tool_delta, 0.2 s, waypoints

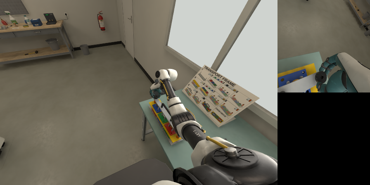R 136 607 562, 18 98 -10, -87 21 45, 24, tips 15 27 124, 25 67 125, 6 66 125, -9 41 57, -21 41 52. Base. Head -22 45. Camera 1558, 0 71 70, 100 0 0

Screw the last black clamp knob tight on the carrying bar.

R500501500501512557486t502518495i498491498m500491497r500500499l500500499 B500500500
